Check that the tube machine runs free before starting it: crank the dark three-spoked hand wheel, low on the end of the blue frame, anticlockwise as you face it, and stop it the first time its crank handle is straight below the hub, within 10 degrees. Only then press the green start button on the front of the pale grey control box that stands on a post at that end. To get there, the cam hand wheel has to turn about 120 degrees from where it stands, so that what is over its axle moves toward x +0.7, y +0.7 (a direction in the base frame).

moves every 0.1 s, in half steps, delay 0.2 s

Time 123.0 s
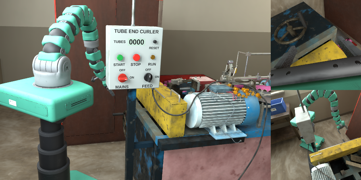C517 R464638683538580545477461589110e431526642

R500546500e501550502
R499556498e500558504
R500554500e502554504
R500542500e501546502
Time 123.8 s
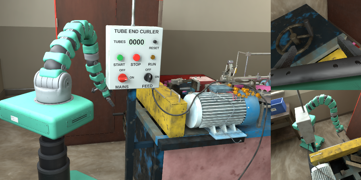C517 R464660683538580545477461589110e432548642

R500534500e502538499
R500526500e497530499
R499512498
hold
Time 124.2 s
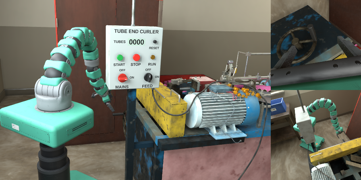C517 R464669684538580545477461589110e431556642

R500498500
hold
hold
hold
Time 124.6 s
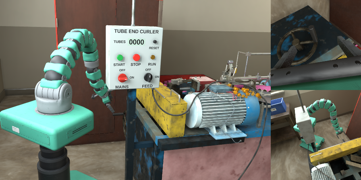C517 R464669684538580545477461589110e431557642

R507512506500500500490
R516528513500500500460
R522540516500500500460
R524546516500502500460
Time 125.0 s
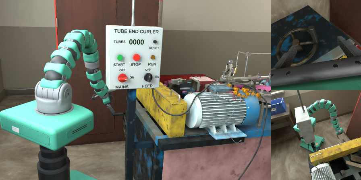C517 R466673685538581545477461589099e433560643

R525552518500502500471
R527546521502500499481
R525544518
R521536519
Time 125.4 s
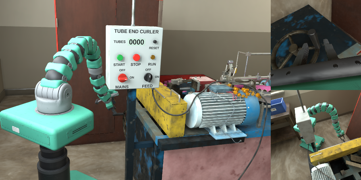C517 R471684690538581544477462590040e438572647

R514524513
R511520506
R506508504
hold
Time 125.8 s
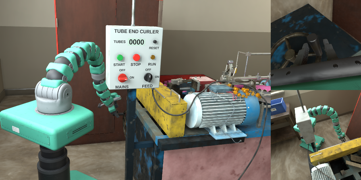C517 R474691693538581545477461589040e441579648

hold
R500496500502500499478
hold
R502496499500500500500
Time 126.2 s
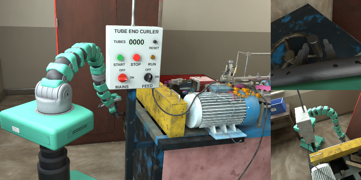C517 R474691693539580545477461589040e441580648

hold
hold
hold
R501504502
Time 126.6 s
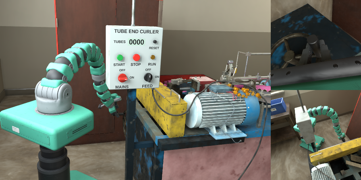C517 R474691693538580545477461589022e441580648

R499512507
R497526514498500501500
R496538517496500500500
R496546517
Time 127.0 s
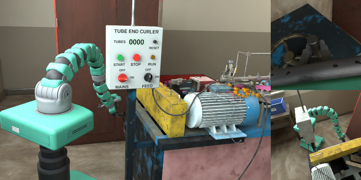C517 R474694695538581545477461589022e441583649

R496550515497500499500
R498552510496500500500
R498550505496500500500
R498554501497500499500
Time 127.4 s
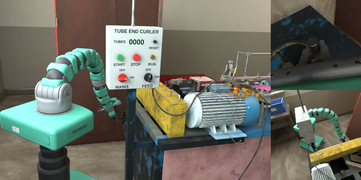C517 R474704697539582542477465591022e440592652

R500554496497500499500
R500550491497500499500
R502554484495502498500
R503552477496500500500
